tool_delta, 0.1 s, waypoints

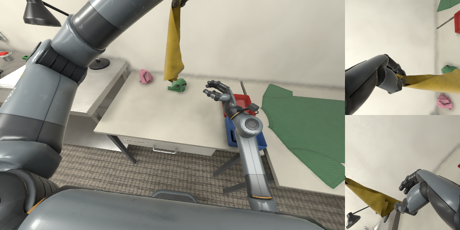R 158 331 408, -90 -13 42, 42 0 91, 34, tips 17 21 124, 26 72 125, 6 72 125, -13 40 67. L 11 73 503, -36 74 57, -74 14 -66, 0, tips 17 -47 120, 24 -56 125, 6 -56 124, -13 -51 121. Base. Head 6 52. Camera 1416, 0 79 62, 100 0 0

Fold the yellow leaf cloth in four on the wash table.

R501500500501500500501t500500500i500500500m500501500r500500500 L500500499500501500500t505475485i498520491m500510496r500499500 E499500
